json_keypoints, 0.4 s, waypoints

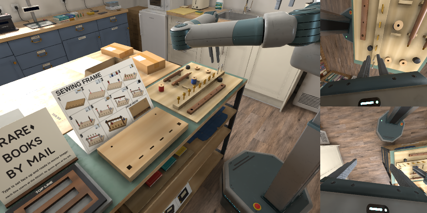R 438 -280 430, 0 0 -100, 0 100 0, 128. L 532 126 150, -14 -22 -97, 82 53 -23, 24. Base. Camera -259 1015 679, 67 -41 -62, -53 -85 -2
{"right": {"points": [438.0, -279.8, 550.0, 437.7, -353.9, 430.1, 437.7, -205.9, 429.9]}, "left": {"points": [548.0, 152.4, 265.7, 549.4, 137.8, 144.6, 513.6, 114.7, 154.9]}, "base": [0.0, 0.0, 0.000]}

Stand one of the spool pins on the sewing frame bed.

{"right": {"points": [437.8, -280.4, 549.9, 437.6, -354.5, 430.0, 437.6, -206.5, 429.8]}, "left": {"points": [535.8, 75.1, 281.9, 556.8, 81.1, 161.9, 514.9, 68.2, 161.9]}, "base": [0.2, -0.1, 0.000]}
